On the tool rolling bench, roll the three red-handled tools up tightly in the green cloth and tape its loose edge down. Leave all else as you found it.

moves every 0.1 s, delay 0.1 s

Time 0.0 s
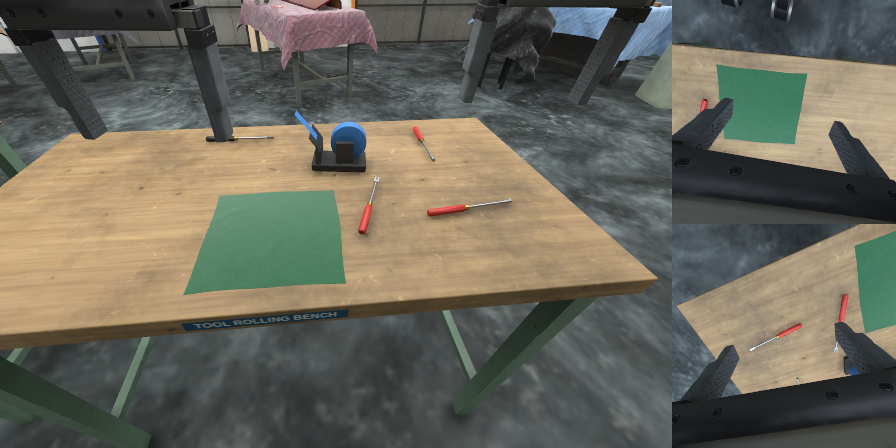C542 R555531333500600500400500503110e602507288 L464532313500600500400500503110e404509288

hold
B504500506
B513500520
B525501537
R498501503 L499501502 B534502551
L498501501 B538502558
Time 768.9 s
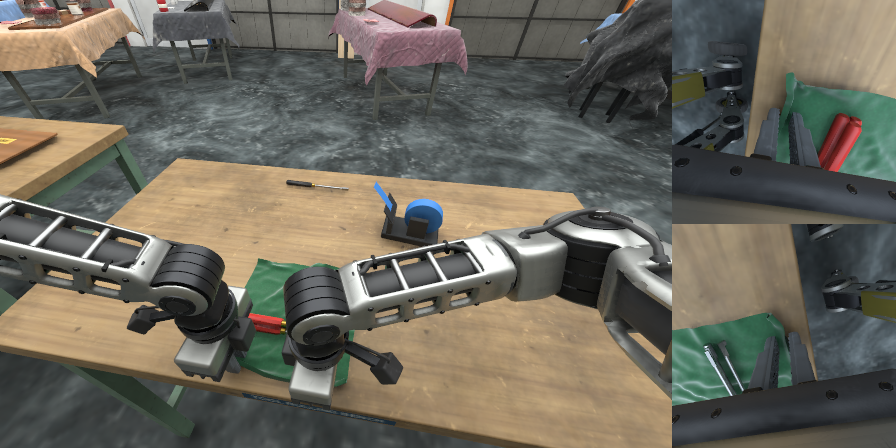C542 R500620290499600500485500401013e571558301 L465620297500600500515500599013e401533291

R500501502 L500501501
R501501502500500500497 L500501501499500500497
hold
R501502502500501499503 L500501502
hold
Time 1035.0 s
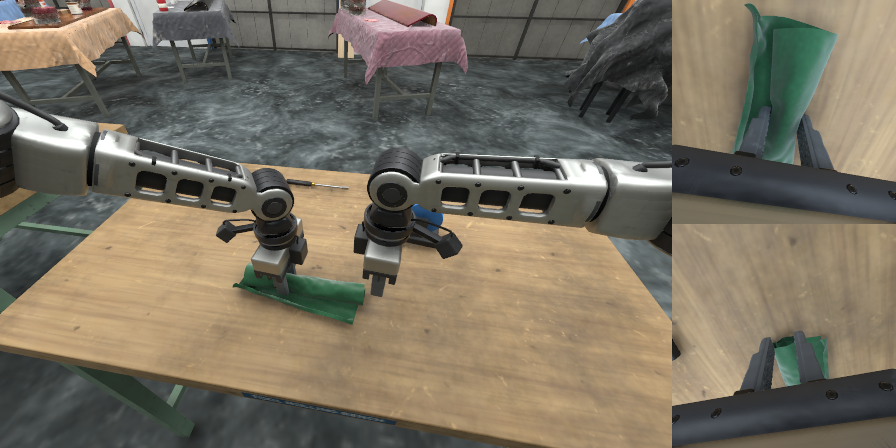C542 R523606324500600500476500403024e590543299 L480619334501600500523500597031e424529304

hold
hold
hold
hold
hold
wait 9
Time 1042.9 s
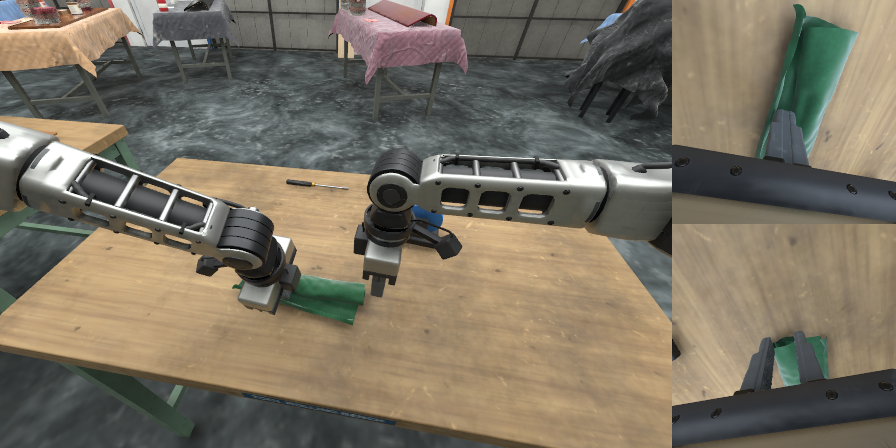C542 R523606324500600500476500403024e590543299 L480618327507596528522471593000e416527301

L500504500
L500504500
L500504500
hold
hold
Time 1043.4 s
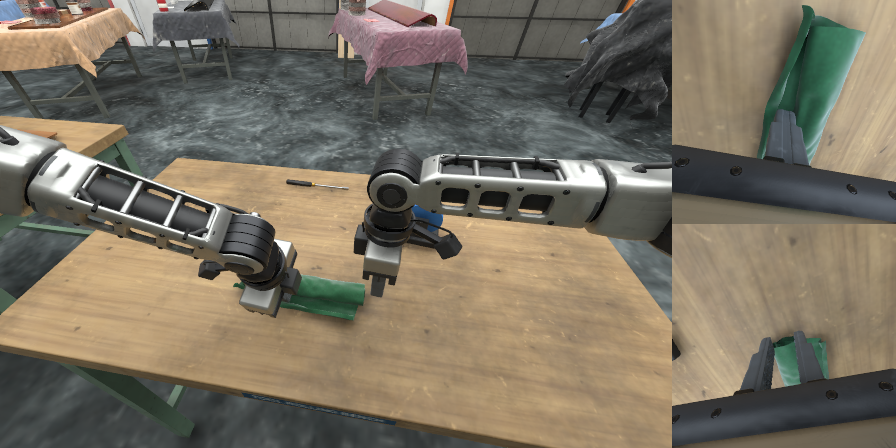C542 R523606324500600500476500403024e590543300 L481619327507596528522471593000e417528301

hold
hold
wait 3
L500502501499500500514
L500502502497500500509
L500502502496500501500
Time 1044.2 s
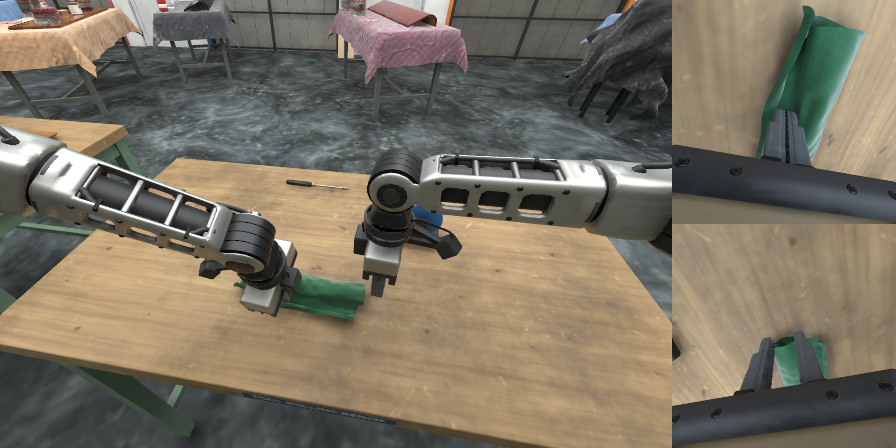C542 R523606324500600500476500403024e590543300 L481619327507596526522473594008e417528301

L500503502496500501503
L500503502496500501500
L501503502496500501504e504497502
L501503502496500501500e504498502
L500503501497500500500e504500502
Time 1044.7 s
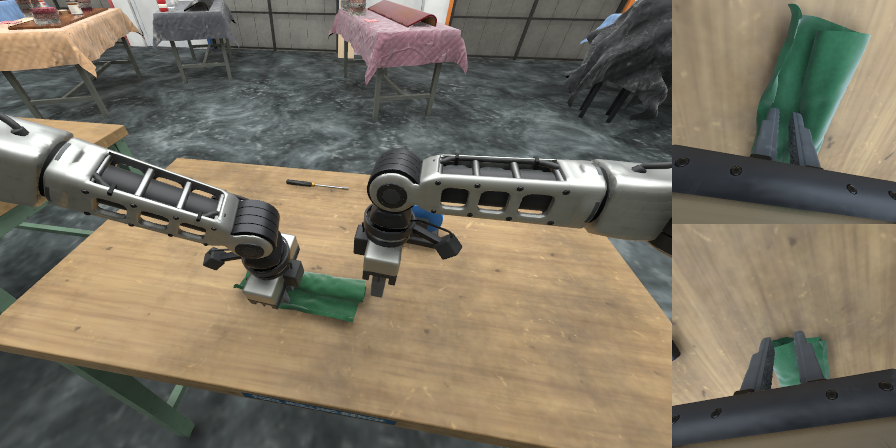C542 R523606324500600500476500403024e590543300 L481619328505598519523480595013e419527302

L500503501498500500500e502500501
Le502501501
L500502501
hold
hold
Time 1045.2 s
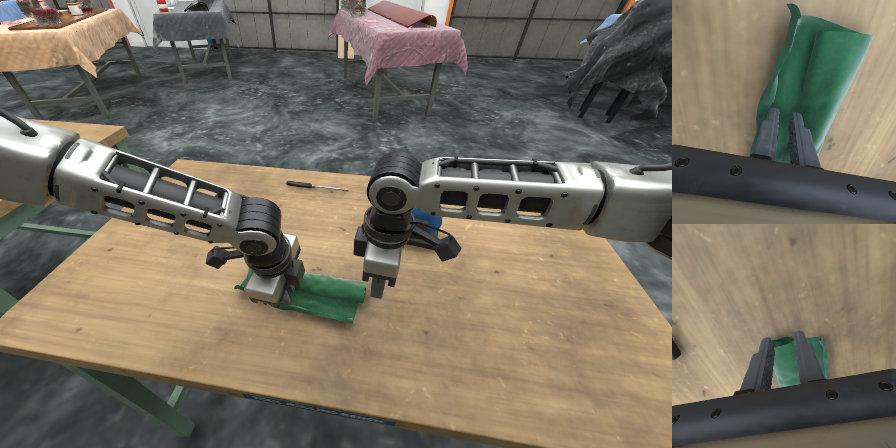C542 R523607324500600500476500403024e590543300 L481620328504598517523482596013e420527303

hold
hold
R497499499501500503496 L500499500
R493497497501500505493 L500496500499500500500
R492497496501500505500 L500494500498500500500
R492498497501500505496 L500493500498500500505
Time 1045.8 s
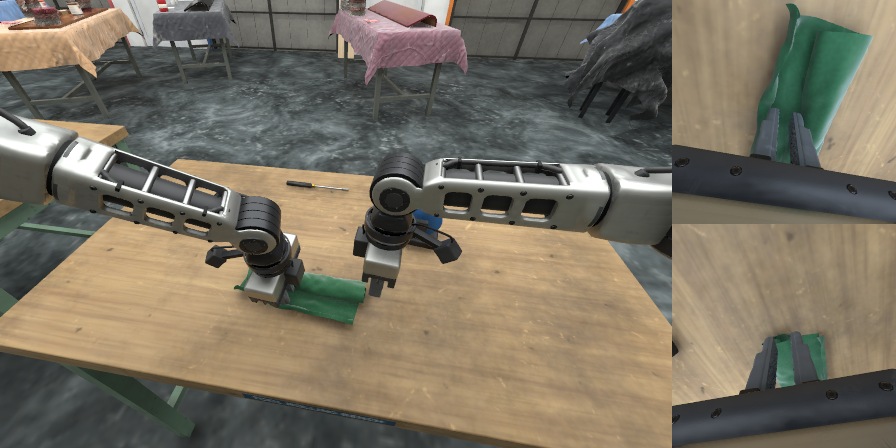C542 R521607323495600501476500403017e591544299 L481619328504599516523484596014e419526302

R491498497502500506500 L500492500498500500500
R491498497502500506497 L500491501497500499503
R490499497501500505500 L500491501497501498500
R490499498501500505500 L500491502497501498504
R489500499502500507500 L500491503496500498500
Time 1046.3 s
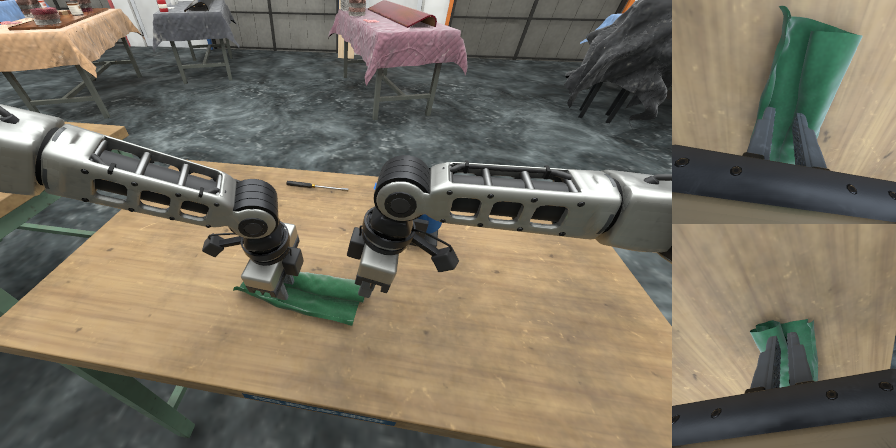C542 R516606322485599504476500403010e592546298 L481615328506599511523488596026e418525301

R490500500502500507500 L500492504496500498504
R489501500502500507500 L500494504497500498500
R488501501502500508497 L500496504497500498506
R488502500502500508505 L500498505497500498500
R488502500502500507500 L501500506497500498505
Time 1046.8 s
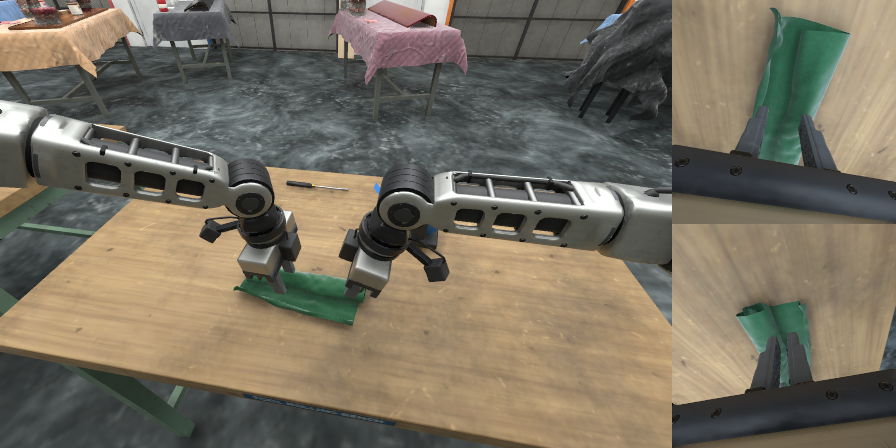C542 R509606322471596507476500403004e594549296 L481611331510599505523493597036e416525301

R487502500502500507500 L501501507498500498500
R486503500501500507495 L501501507498500498505
R487504501502500507500 L501501509498500498500
R488504502502500508500 L500501510498501498505
R488503501502500508500 L500501508498501498500
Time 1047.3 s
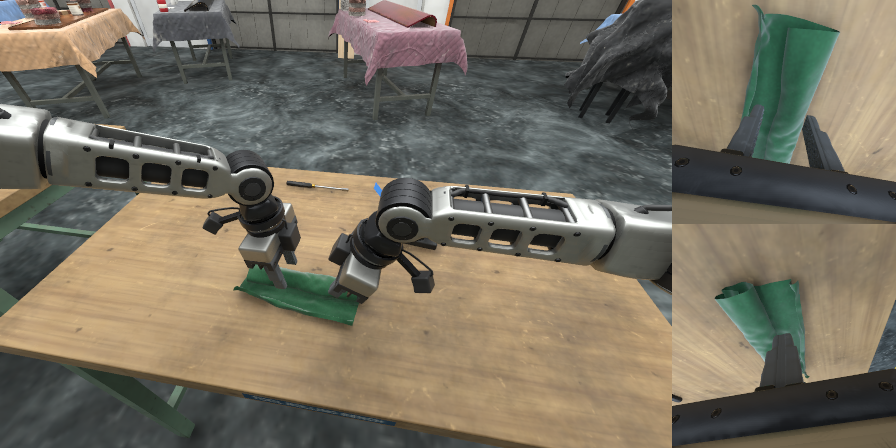C542 R502608322459590510476500403000e594554295 L481611335514599500523497597051e417528301

R489503501502500507500 L500500507498500499505
R489504501501500506500 L501500505497500499500
R489504502501500505500 L501501503498500498500
R489505502502500504500 L500503501499500499500
R489505501502500504500 L500503500
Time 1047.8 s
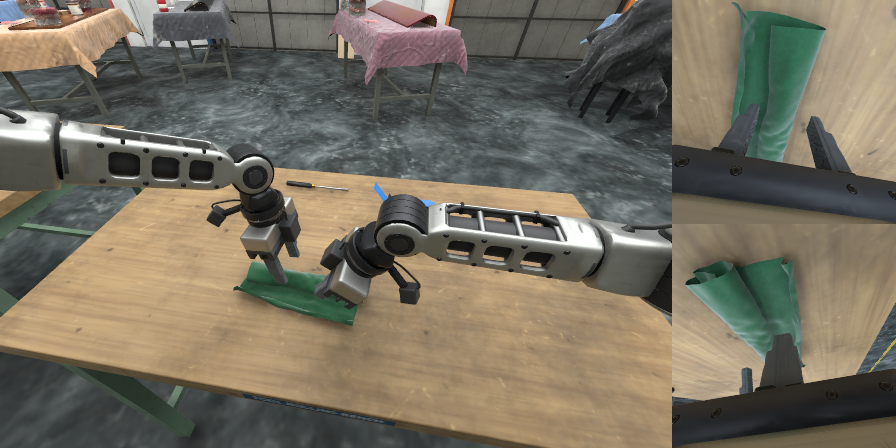C542 R496610323448585513476500403000e593558294 L481612338517598496523500597056e417530302

R489505501501500505500e497505501 L501505500
R489505502501500505500 L500507500e502502501
R490505502501500504500 L500509500e502502501
R490506502501500504500 L501508500e502502501
R491507502501500505500 L500510500e502504501
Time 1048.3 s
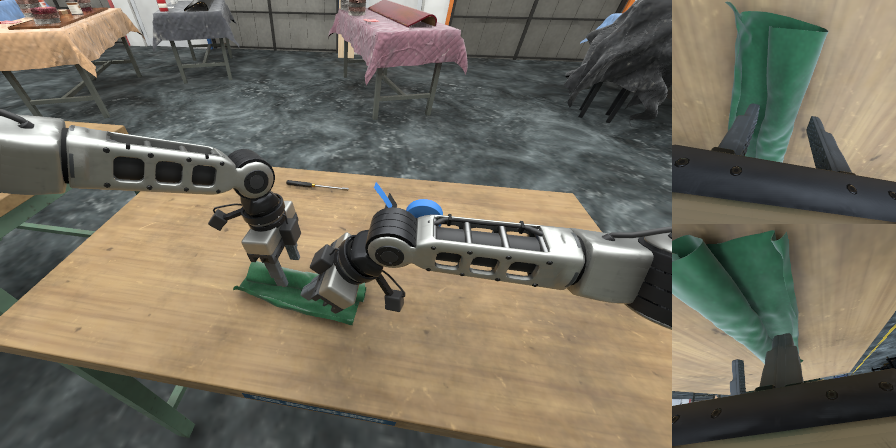C542 R490612324441580514476500403000e590561294 L482615338517598496524500597056e419531302

R493506501501500505500 L500509500
R494505501501500504500 L500508500
R495505501501500504500 L500507500
R497505501 L499505500
R499505501 L499503500
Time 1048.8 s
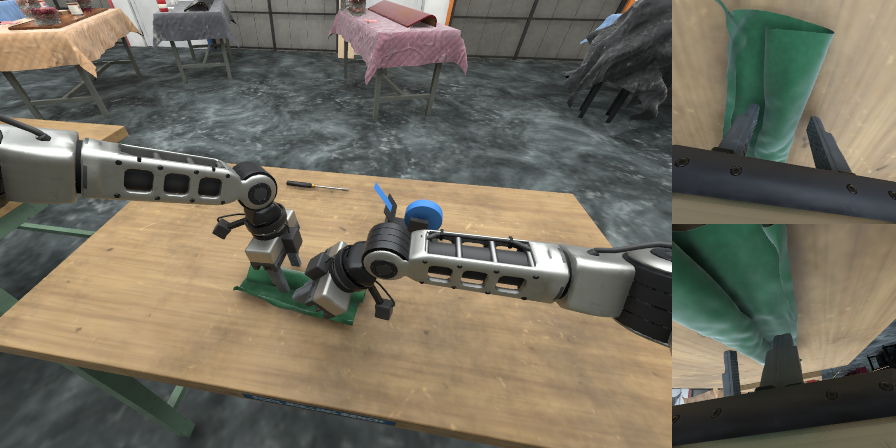C542 R486616324435575515477500403000e590565292 L482620338517598496524500597056e419534303

R498505500
R498505499
R499504500
R499504500
R499505500
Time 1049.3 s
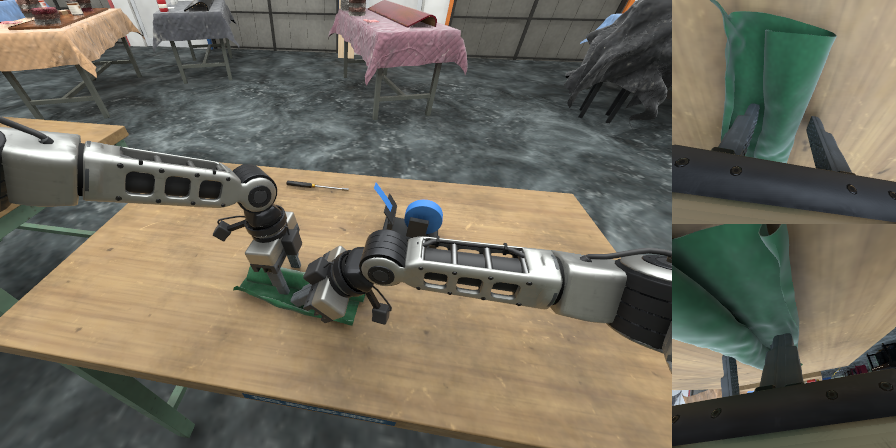C542 R485618324435574516476500403000e589566292 L481620338517598496524500597056e419534303

R500505500
hold
R500502499500500500500
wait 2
L501500501
L501500502
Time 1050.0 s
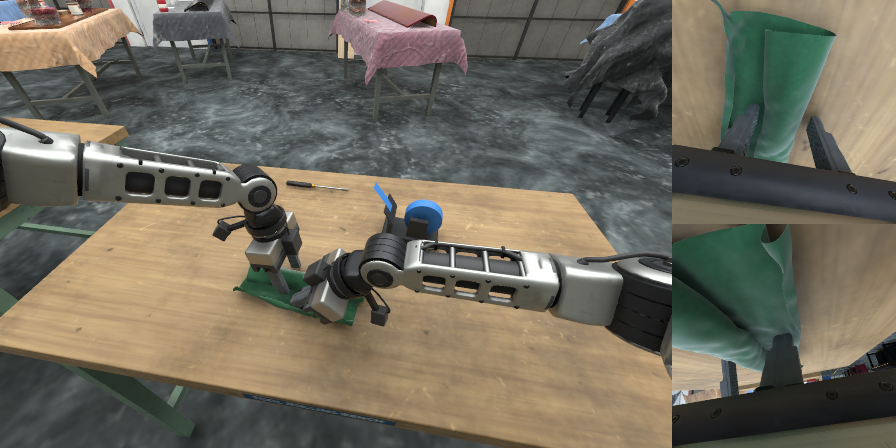C542 R485619324435574516476500403000e588567292 L481620338517598496523500597056e419534303

L500500502
L500500502
L501500503
L501500503
L501500502
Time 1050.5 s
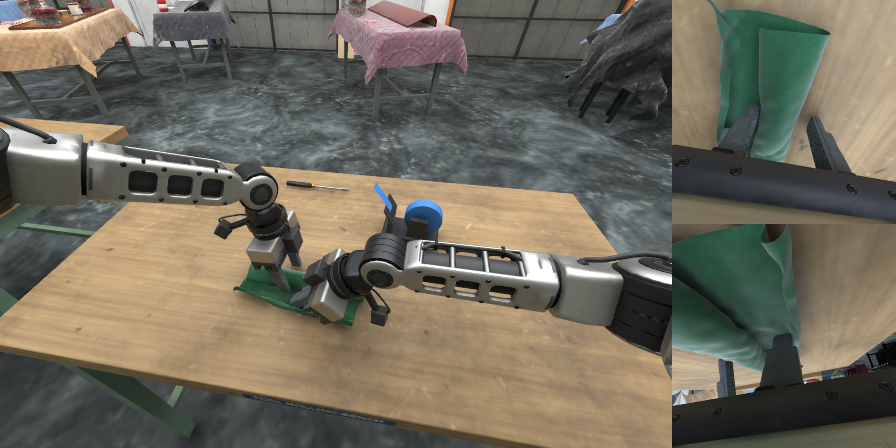C542 R485619324435574516476500403000e588567292 L482620339517598496523500597056e420534303

L501501502
L501501503
L501500503
L500500503
L500500503
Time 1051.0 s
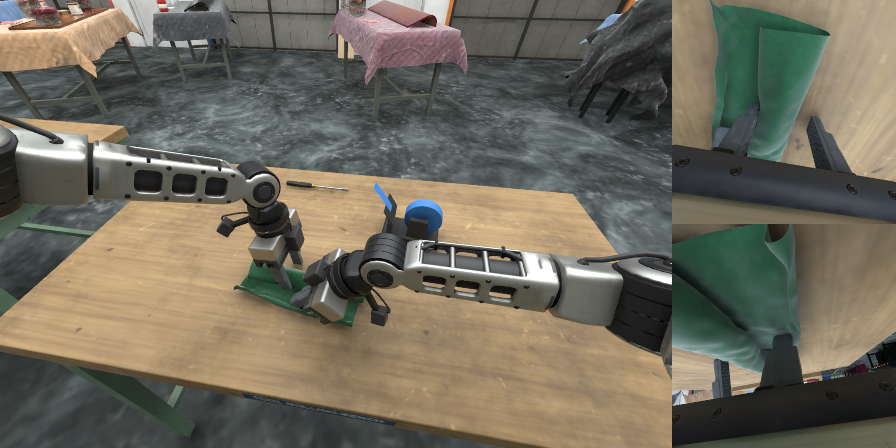C542 R485619324435574516476500403000e588567292 L482620341517598496524500597056e421535303

hold
hold
hold
R501499499 L500500501500500500503
R501496499 L500499501500500500506
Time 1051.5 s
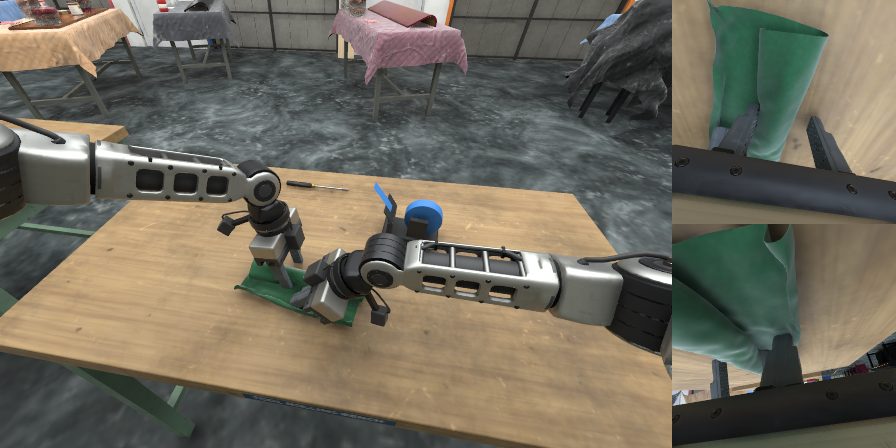C542 R485619324435574516476500403000e589567292 L482620341517598496524500597059e421535304

R500494500
R500493500 L500499500500500499500
R500494500 L500499500499500496500
R499496500 L500499500498500492500
R497498500 L498499500498499491500
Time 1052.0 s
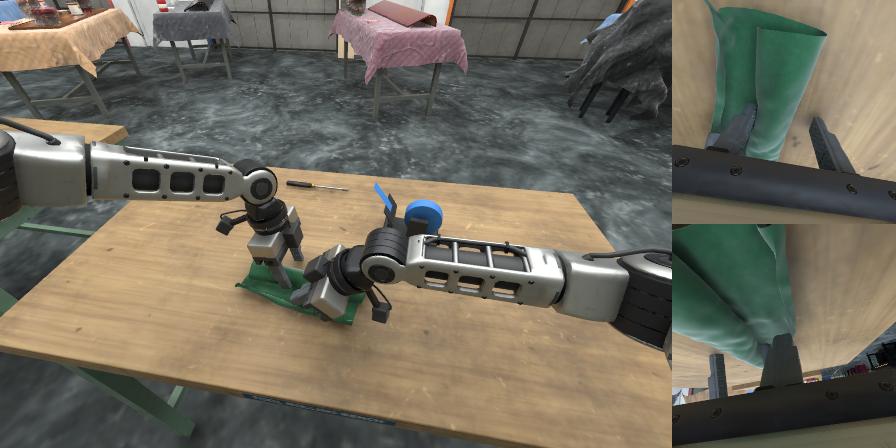C542 R485616324435574516476500403000e589566292 L482620341523597494524500597062e419536302

R495499500 L496499500498500491500
R492500501 L495500500498500491500
R489500502 L494500501498500491500
R488499502 L493500500497500491500
R488499502 L494499500497500491500
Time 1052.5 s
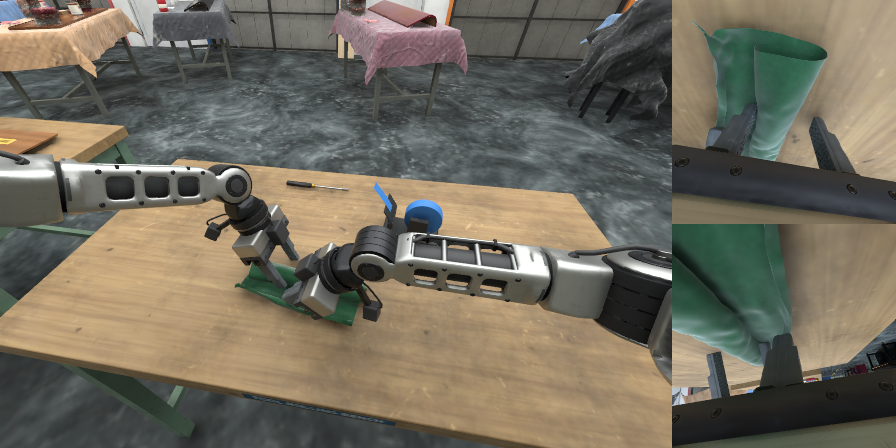C542 R480616324435574516477500403000e585566294 L479619341539591490523500597062e412541298

R489500502 L495499500498500491500
R491500502 L496499501498500491500
R493500502 L498499501497500491500
R495501503 L499500500498500491500e496507496
R497502502 L499500500499500494500
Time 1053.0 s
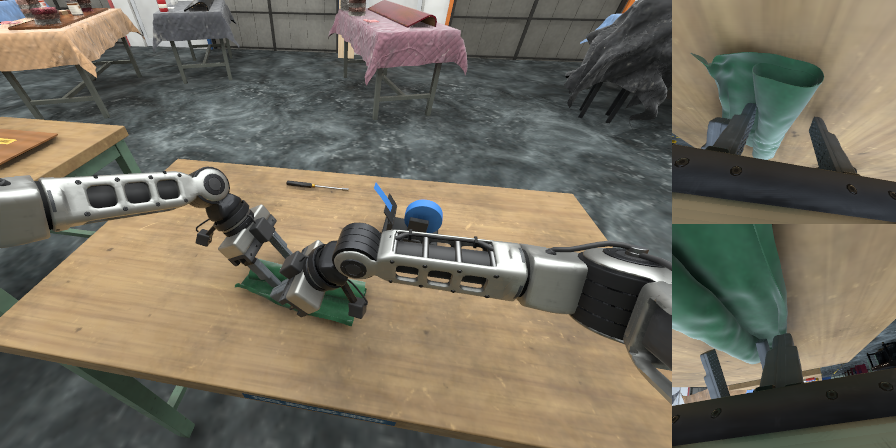C542 R476616326435574516476500403000e580567295 L478619342555583487523500597062e408546295

R497504501 L499501500
R498505501
R498506501
R499507500
R499507500
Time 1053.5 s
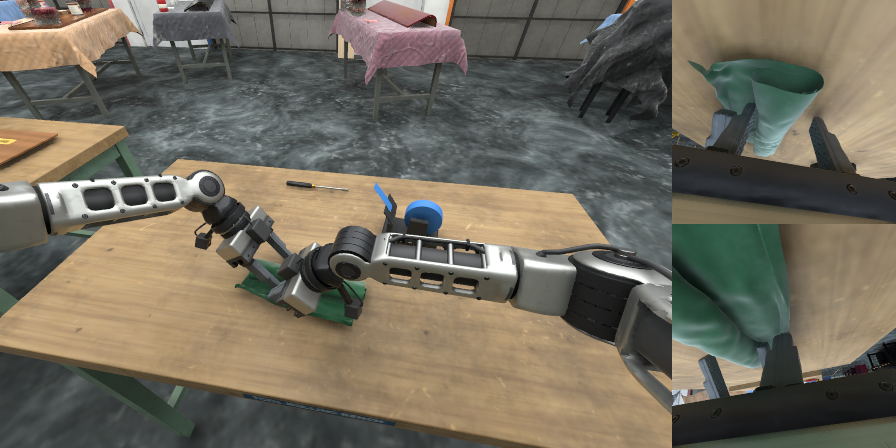C542 R475619326435574516476500403000e578568295 L477619342556582487523500597062e408547294

R500504501
L500501500
L500501500
hold
hold
L500500501
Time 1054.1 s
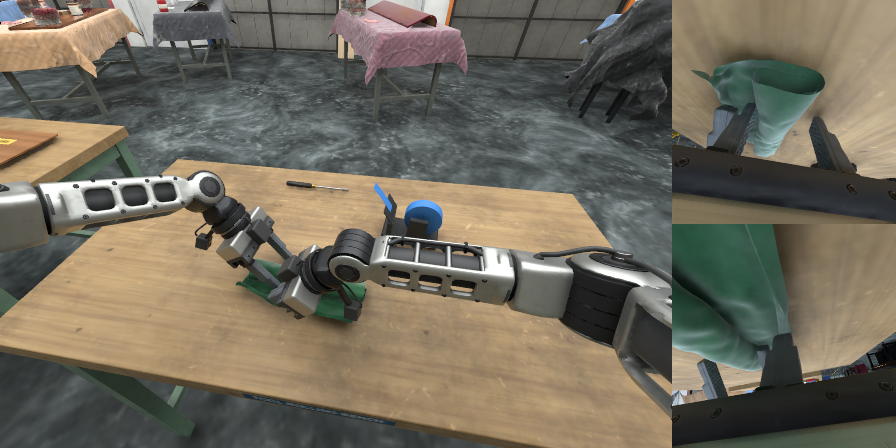C542 R474619326435574516477500403000e578568295 L477619342556582487523500597062e408547295

L500500502
L501500503
L501500503
L501500503
L501500503
